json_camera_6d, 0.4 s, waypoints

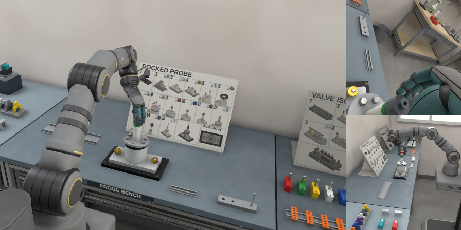R -121 14 1094, -9 87 48, 40 47 -78, 33, tips 13 17 104, 20 63 106, 6 62 106. Base. Camera 1592, 9 -87 -48
{"arm": {"position": [-0.121, 0.014, 1.094], "rotation": [0.910, -0.123, 0.396, 0.404, 0.472, -0.783], "gripper": 0.033, "thumb": [0.013, 0.017, 0.104], "index": [0.020, 0.063, 0.106], "middle": [0.006, 0.062, 0.106]}, "base": [0.000, 0.000, 0.000]}

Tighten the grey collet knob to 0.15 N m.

{"arm": {"position": [-0.121, 0.014, 1.095], "rotation": [0.452, -0.400, 0.797, 0.888, 0.292, -0.356], "gripper": 0.033, "thumb": [0.013, 0.017, 0.104], "index": [0.021, 0.062, 0.105], "middle": [0.006, 0.062, 0.106]}, "base": [-0.001, 0.000, 0.000]}
